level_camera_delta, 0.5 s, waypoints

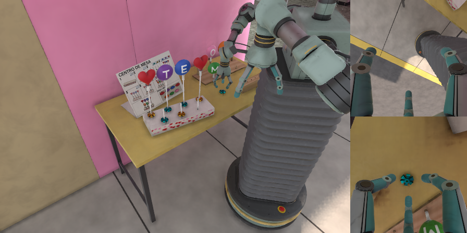R 283 909 1335, 0 100 0, -72 0 70, 63, tips 0 -39 146, 34 20 146, -35 20 147. L 253 465 672, 0 100 0, -7 0 100, 142, tips 0 82 146, 71 -41 147, -71 -41 147. Base. Camera 988, -3 66 75, 100 4 0

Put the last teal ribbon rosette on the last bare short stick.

R508505520500502500501t500500500i500500500m500500500 L500500500t500500500i500500500m500500500 B500500500
